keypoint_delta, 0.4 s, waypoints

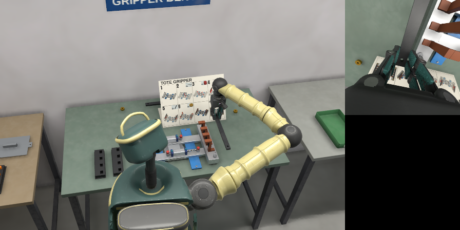R 287 1428 1535, 1 100 2, -98 2 -18, 24. Base. Camera 1568, 1 68 73, 100 -2 0

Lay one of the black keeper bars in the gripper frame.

R489519497488501497506500501 B500500501
